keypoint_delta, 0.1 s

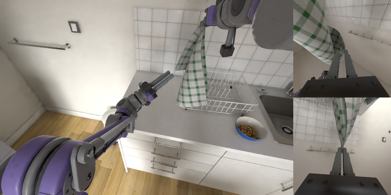R 190 144 499, 1 41 91, -100 0 1, 4. L 100 360 523, 79 -42 44, -51 -6 86, 14. Camera 707, 0 69 72, 100 0 0

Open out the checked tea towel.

R500500500505500500496500500 L509494505
